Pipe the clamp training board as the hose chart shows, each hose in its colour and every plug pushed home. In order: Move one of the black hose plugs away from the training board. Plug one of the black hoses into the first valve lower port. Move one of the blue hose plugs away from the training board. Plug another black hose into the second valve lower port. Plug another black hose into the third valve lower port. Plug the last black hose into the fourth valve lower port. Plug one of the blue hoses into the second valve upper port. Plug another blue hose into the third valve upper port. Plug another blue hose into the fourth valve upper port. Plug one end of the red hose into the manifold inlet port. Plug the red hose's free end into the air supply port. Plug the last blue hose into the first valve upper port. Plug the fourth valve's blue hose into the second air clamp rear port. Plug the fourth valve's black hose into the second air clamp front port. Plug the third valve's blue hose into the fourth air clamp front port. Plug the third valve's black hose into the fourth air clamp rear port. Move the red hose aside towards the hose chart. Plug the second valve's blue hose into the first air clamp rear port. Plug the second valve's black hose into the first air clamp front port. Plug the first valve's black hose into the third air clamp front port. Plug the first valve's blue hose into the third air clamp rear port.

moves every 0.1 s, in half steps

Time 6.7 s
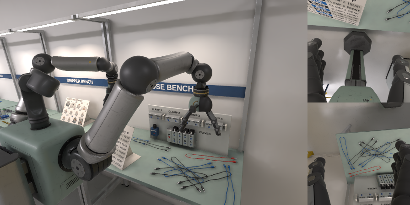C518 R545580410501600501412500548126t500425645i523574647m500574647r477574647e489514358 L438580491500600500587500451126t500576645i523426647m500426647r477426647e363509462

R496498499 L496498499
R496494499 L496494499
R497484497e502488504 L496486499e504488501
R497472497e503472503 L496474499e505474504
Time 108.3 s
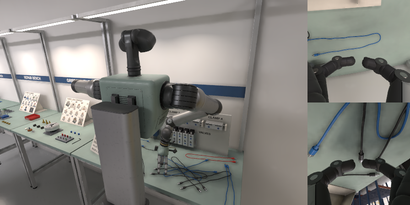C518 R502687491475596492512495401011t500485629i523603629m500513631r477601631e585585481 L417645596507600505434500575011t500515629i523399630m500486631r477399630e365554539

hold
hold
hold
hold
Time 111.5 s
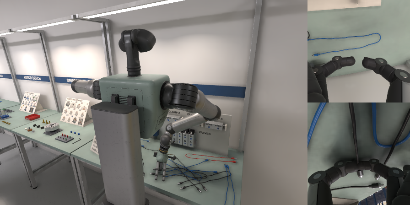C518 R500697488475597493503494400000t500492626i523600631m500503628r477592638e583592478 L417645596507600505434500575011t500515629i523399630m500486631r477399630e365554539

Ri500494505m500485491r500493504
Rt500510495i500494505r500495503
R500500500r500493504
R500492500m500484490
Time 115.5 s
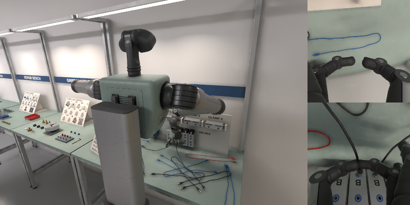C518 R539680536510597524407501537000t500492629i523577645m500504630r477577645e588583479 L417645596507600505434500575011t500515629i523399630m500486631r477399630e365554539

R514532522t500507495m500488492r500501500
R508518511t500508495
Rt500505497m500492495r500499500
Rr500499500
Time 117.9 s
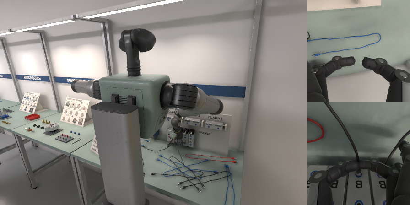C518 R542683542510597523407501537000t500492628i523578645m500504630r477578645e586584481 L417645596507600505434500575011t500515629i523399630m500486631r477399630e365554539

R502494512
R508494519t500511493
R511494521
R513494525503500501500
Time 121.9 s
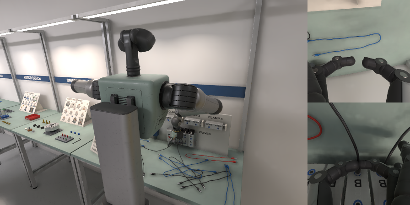C518 R543683544509597523407500537000t500492628i523578645m500505630r477578645e585584481 L416645595507600506434500575011t500515629i523399630m500486631r477399630e365554540

hold
hold
hold
hold
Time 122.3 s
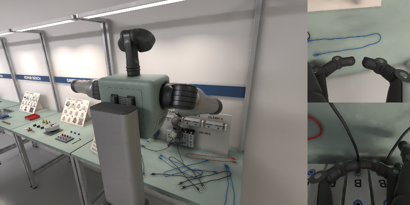C518 R543683544509597523407500537000t500492628i523578645m500505630r477578645e585584481 L416645595507600506434500575011t500515629i523399630m500486631r477399630e365554540

hold
hold
hold
hold
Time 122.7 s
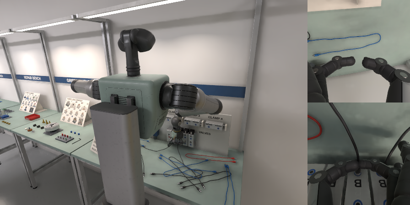C518 R543683544509597523407500537000t500492628i523578645m500505630r477578645e585584481 L416645595507600506434500575011t500515629i523399630m500486631r477399630e365554540

hold
hold
hold
hold
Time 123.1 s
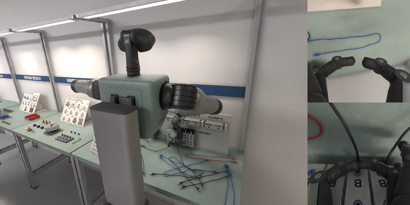C518 R543683544509597523407500537000t500492628i523578645m500505630r477578645e585584481 L416645595507600506434500575011t500515629i523399630m500486631r477399630e365554540

hold
hold
hold
hold
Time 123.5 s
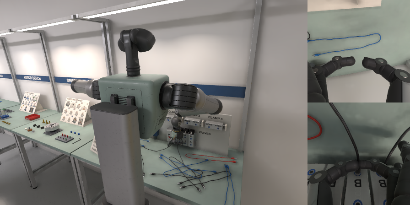C518 R543683544509597523407500537000t500492628i523578645m500505630r477578645e585584481 L416645595507600506434500575011t500515629i523399630m500486631r477399630e365554540

hold
hold
hold
hold
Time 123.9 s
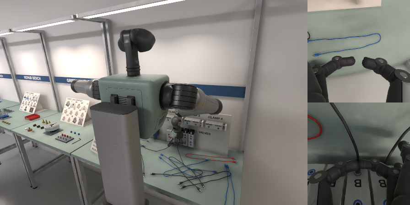C518 R543683544509597523407500537000t500492629i523578645m500505630r477578645e585584481 L416645595507600506434500575011t500515629i523399630m500486631r477399630e365554540

hold
Rt500512492
hold
hold
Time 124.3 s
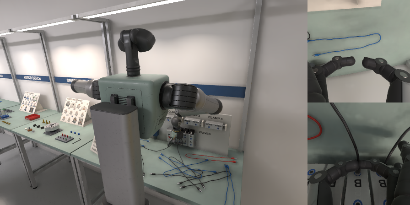C518 R543683544509597523407500537000t500492629i523578645m500505630r477578645e585584481 L416645595507600506434500575011t500515629i523399630m500486631r477399630e365554540

hold
hold
hold
hold
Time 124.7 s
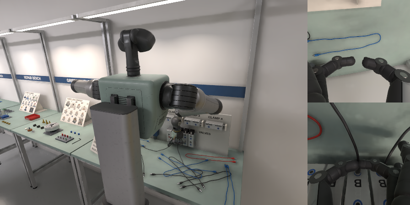C518 R543683544509597523407500537000t500492629i523578645m500505630r477578645e585584481 L416645595507600506434500575011t500515629i523399630m500486631r477399630e365554540

hold
hold
hold
hold
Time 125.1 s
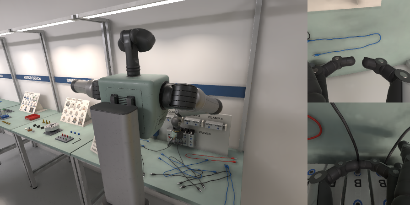C518 R543683544509597523407500537000t500492629i523578645m500505630r477578645e585584481 L416645595507600506434500575011t500515629i523399630m500486631r477399630e365554540

hold
hold
hold
hold
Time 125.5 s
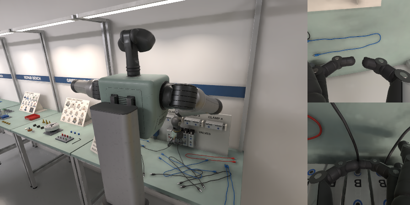C518 R543683544509597523407500537000t500492629i523578645m500505630r477578645e585584481 L416645595507600506434500575011t500515629i523399630m500486631r477399630e365554540

hold
hold
hold
hold
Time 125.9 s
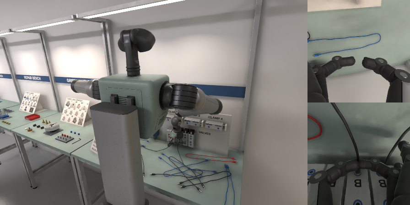C518 R543683544509597523407500537000t500492629i523578645m500505630r477578645e585584481 L416645595507600506434500575011t500515629i523399630m500486631r477399630e365554540

hold
hold
hold
hold
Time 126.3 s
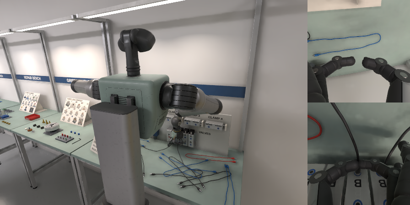C518 R543683544509597523407500537000t500492629i523578645m500505630r477578645e585584481 L416645595507600506434500575011t500515629i523399630m500486631r477399630e365554540

hold
hold
hold
hold
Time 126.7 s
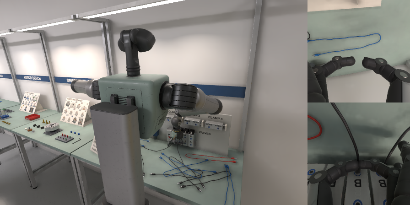C518 R543683544509597523407500537000t500492629i523578645m500505630r477578645e585584481 L416645595507600506434500575011t500515629i523399630m500486631r477399630e365554540

hold
hold
hold
hold
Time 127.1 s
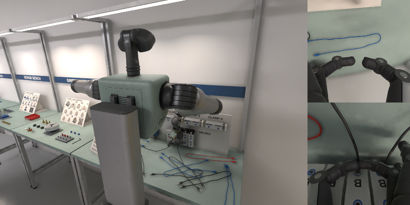C518 R543683544509597523407500537000t500492629i523578645m500505630r477578645e585584481 L416645595507600506434500575011t500515629i523399630m500486631r477399630e365554540

hold
hold
hold
hold
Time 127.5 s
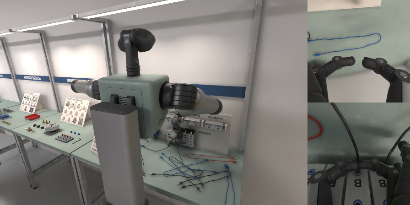C518 R543683544509597523407500537000t500492629i523578645m500505630r477578645e585584481 L416645595507600506434500575011t500515629i523399630m500486631r477399630e365554540

hold
hold
hold
hold
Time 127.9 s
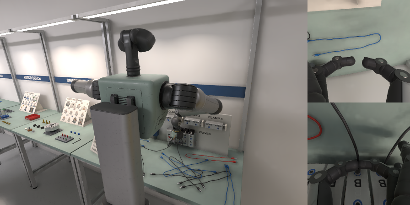C518 R543683544509597523407500537000t500492629i523578645m500505630r477578645e585584481 L416645595507600506434500575011t500515629i523399630m500486631r477399630e365554540

hold
hold
hold
hold
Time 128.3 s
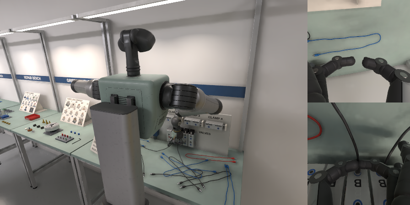C518 R543683544509597523407500537000t500492629i523578645m500505630r477578645e585584481 L416645595507600506434500575011t500515629i523399630m500486631r477399630e365554540

hold
hold
hold
hold
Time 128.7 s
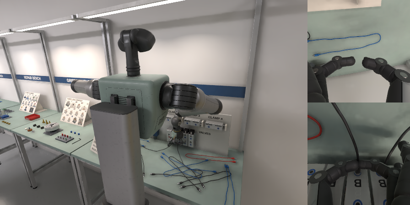C518 R543683544509597523407500537000t500492629i523578645m500505630r477578645e585584481 L416645595507600506434500575011t500515629i523399630m500486631r477399630e365554540

hold
hold
hold
hold
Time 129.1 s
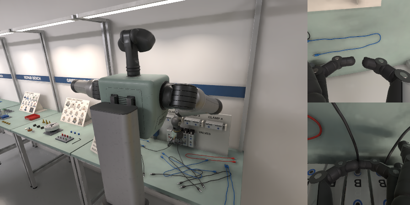C518 R543683544509597523407500537000t500492629i523578645m500505630r477578645e585584481 L416645595507600506434500575011t500515629i523399630m500486631r477399630e365554540

hold
hold
hold
hold
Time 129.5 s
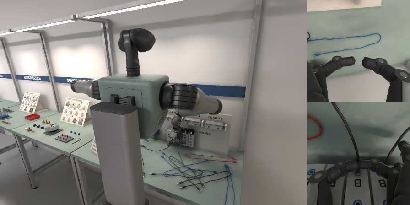C518 R543683544509597523407500537000t500492629i523578645m500505630r477578645e585584481 L416645595507600506434500575011t500515629i523399630m500486631r477399630e365554540

hold
hold
hold
hold
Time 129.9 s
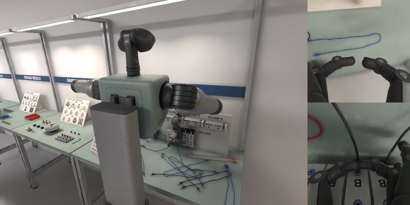C518 R543683544509597523407500537000t500492629i523578645m500505630r477578645e585584481 L416645595507600506434500575011t500515629i523399630m500486631r477399630e365554540

hold
hold
hold
hold
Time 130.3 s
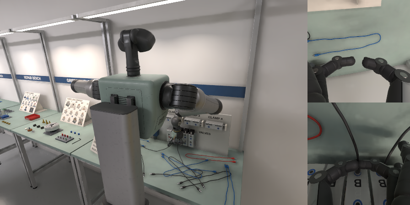C518 R543683544509597523407500537000t500492629i523578645m500505629r477578645e585584481 L416645595507600506434500575011t500515629i523399630m500486631r477399630e365554540

hold
hold
hold
hold
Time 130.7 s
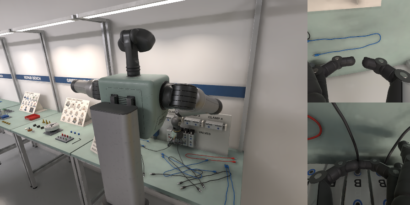C518 R543683544509597523407500537000t500491629i523578645m500505629r477578645e585584481 L416645595507600506434500575011t500515629i523399630m500486631r477399630e365554540

hold
hold
R507494508
R501494493m500482488
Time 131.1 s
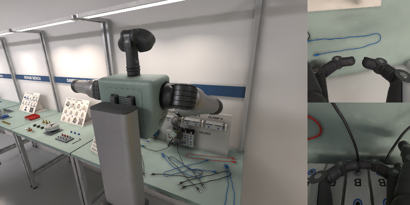C518 R542683544510597524407500537000t500491629i523578645m500505630r477578645e586584481 L416645596507600505434500575011t500515629i523399630m500486631r477399630e365554540

R499496489t500508494i500507497m500488492r500506497
Rt500500497i500514492m500499497r500514492
Rt500494499i500519488m500508500r500523485
Rt500494499i500517488m500508500
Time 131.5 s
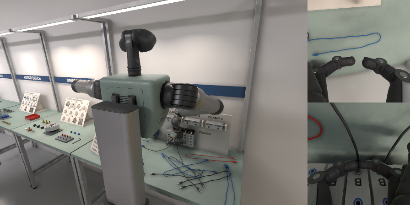C518 R542683543510597524407500537002t500489628i523593637m500508629r477595635e586584480 L417645596507600505434500575011t500515629i523399630m500486631r477399630e365554539

Rm500509501r500512491
Rt500497501i500507494m500504501
Ri500504497
R501498497m500499500
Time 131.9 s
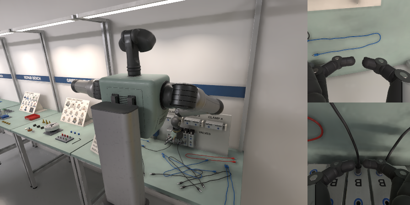C518 R542683543510597524407500537012t500485629i523602629m500514631r477603629e586584480 L417645596507600505434500575011t500515629i523399630m500486631r477399630e365554539

R497488490
R492476481
R486464471
R484458463500498500500e510480501
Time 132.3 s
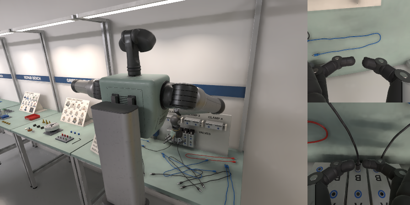C518 R540677538510597524407500537011t500484629i523603629m500513630r477603629e588582479 L417645596507600505434500575011t500515629i523399630m500486631r477399630e365554539

R483456452500488500500
R485460442498476501500
R490474444497468499500
R496488450497466499500
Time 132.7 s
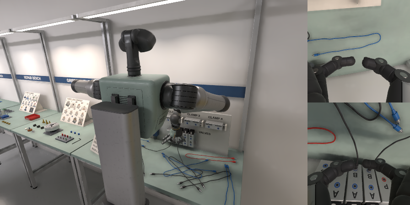C518 R537670527505597525402501519011t500484629i523603629m500513630r477603629e593578476 L417645596507600505434500575011t500515629i523399630m500486631r477399630e365554539

R498498455498466501500
R500502459498464501500
R499504460500464500500
R500506462500464500500
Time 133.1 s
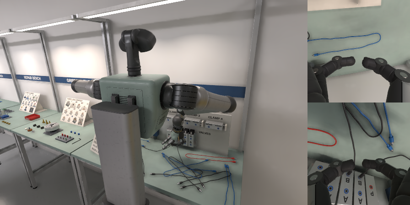C518 R536671519499597525400501491011t500484629i523603629m500513630r477603629e599577469 L417645596507600505434500575011t500515629i523399630m500486631r477399630e365554539

R502506462497464499500
R502506462497464499500
R503506464500464500500e518492474
R502506465500466500500e519490476
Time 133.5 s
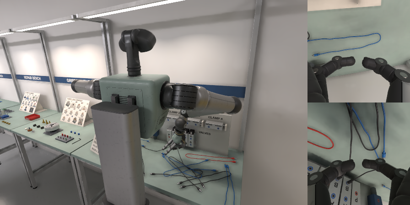C518 R537672511493597522407501465011t500484629i523603629m500513630r477603629e603577463 L417645596507600505434500575011t500515629i523399630m500486631r477399630e365554539

R502504467498466501500
R502504467498464501500
R503506469499464503500
R503504471499466503500
